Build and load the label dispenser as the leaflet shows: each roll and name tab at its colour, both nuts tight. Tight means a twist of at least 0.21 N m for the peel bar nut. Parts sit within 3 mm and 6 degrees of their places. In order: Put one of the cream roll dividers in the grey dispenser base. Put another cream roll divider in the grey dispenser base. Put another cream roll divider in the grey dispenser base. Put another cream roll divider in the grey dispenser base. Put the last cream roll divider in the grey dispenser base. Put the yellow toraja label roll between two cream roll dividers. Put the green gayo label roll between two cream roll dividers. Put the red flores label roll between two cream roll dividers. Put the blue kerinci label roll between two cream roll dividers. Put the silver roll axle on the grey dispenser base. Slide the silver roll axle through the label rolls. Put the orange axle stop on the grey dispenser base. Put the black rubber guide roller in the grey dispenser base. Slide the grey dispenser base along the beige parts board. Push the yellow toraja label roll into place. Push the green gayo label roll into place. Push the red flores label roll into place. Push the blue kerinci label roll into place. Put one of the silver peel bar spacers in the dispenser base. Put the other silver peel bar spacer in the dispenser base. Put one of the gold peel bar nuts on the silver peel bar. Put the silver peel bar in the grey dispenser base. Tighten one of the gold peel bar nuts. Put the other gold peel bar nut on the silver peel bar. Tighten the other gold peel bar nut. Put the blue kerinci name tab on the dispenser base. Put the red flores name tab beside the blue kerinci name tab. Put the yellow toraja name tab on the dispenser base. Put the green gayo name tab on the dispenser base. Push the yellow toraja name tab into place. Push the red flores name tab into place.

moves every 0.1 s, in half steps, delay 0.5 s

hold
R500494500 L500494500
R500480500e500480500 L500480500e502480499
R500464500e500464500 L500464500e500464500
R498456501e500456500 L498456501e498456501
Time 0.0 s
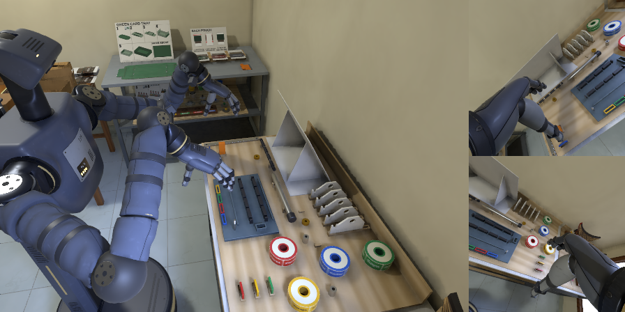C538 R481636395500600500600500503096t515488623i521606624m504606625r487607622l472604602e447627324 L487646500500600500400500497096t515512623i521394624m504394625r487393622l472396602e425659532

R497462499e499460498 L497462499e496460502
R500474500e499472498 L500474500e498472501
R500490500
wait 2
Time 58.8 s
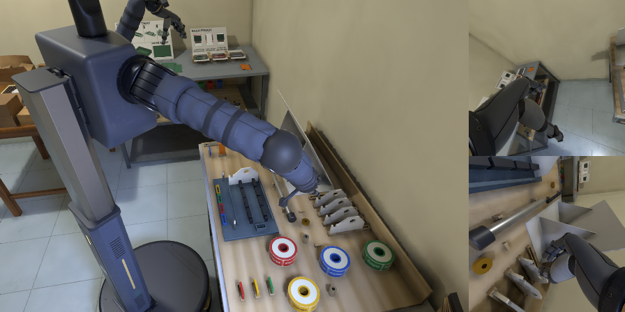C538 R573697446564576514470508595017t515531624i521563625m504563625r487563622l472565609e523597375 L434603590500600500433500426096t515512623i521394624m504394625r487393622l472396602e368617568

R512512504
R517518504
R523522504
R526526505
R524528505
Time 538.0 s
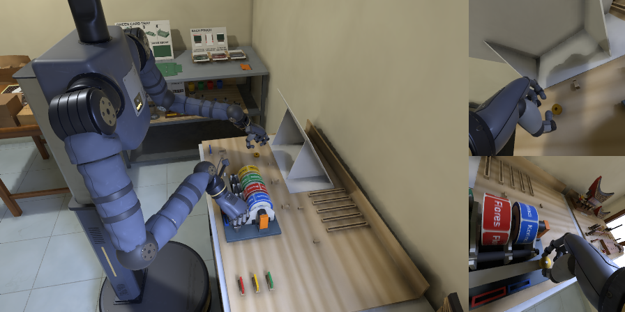C538 R501704418500600501589500454009t507530625i521563625m507545570r490541562l479540556e440656357 L525706527500600500408499462016t517475606i517432607m506456574r490459566l479461559e425652541

Rt496497500i504504500
Rt489501500i510499500
Rt485506500i514495500
Rt487508500i513493500
Rt495509500i506492500
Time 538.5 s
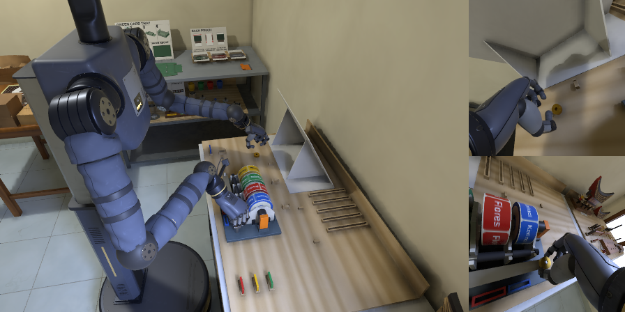C538 R501704418500600500589500454015t514526625i515567625m507545570r490541562l479540556e440656357 L525706527500600500408499462016t517475606i517432607m506456574r490459566l479461559e425652541

Rt504511499i498489498
Rt510513499i493487497
Rt512509499
Ri495493498
Rt511507499i495493497
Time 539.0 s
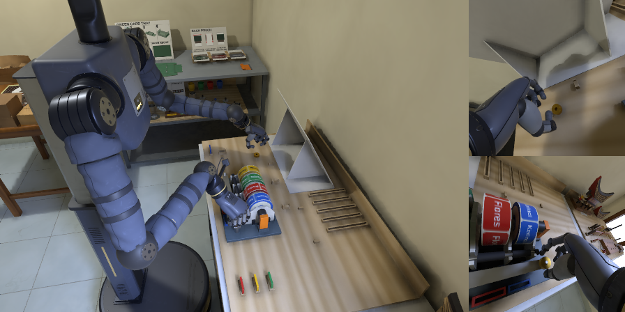C538 R501704418500600501589500454010t498529625i531564625m507545570r490541562l479540556e440656357 L525706527500600500408499462016t517475606i517432607m506456574r490459566l479461559e425652541

Rt512507499i494493497
Rt513508498i494493496
Rt514508498i494493497
Rt514510497i494492497
Rt514510497i494492497
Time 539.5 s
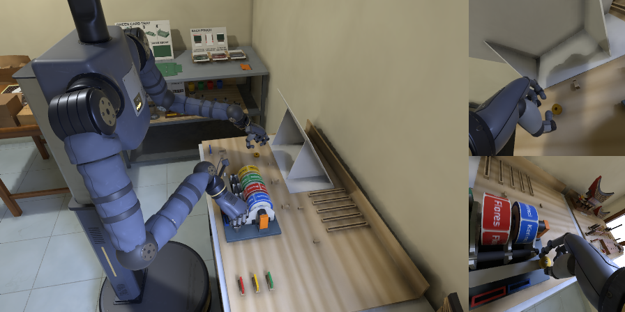C538 R501704418500600501589500454002t501534625i528558625m507545570r490541562l479540556e440656357 L525706527500600500408500462016t517475606i517432607m506456574r490459566l479461559e425652541

Rt513512497
Rt509499500i496503500
Rt507496500i497505500
Rt506495500i498506500
Rt501497500i502503500
